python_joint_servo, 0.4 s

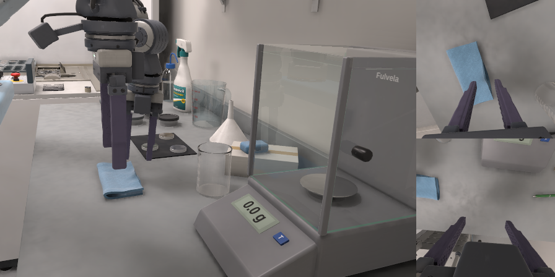R joints 40 13 118 0 49 -41, 549 -410 1065, 0 0 -100, 2 -100 0, 80. L joints -44 47 82 3 56 -59, 631 -162 964, -8 3 -100, 98 -19 -9, 36. Torso joints 760. Camera 483 -924 1243, 36 89 -30, 93 -36 4
right.servo_j([0.695, 0.224, 2.059, -0.002, 0.863, -0.709])
right.gripper.move(0.080)
left.servo_j([-0.762, 0.812, 1.432, 0.046, 0.979, -1.033])
left.gripper.move(0.036)
torso.move(0.760)

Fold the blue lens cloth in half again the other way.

left.servo_j([-0.836, 0.852, 1.346, -0.009, 1.064, -1.432])
